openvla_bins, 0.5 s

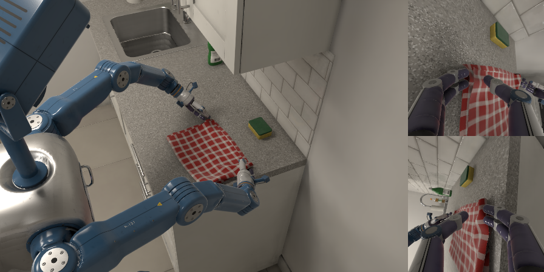R 160 120 1458, 12 -39 91, 36 87 33, 26, tips 0 -22 146, 12 20 146, -12 21 146. L 6 -90 1668, 74 62 28, 32 5 -95, 26, tips 0 22 145, 12 -20 147, -12 -21 147. Camera 2095, -2 -69 -72

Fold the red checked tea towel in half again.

135 145 111 128 128 128 53 128 128 128 128 128 128 128 128 128 118 111 139 127 111 109 52 128 128 128 128 128 128 128 128 128
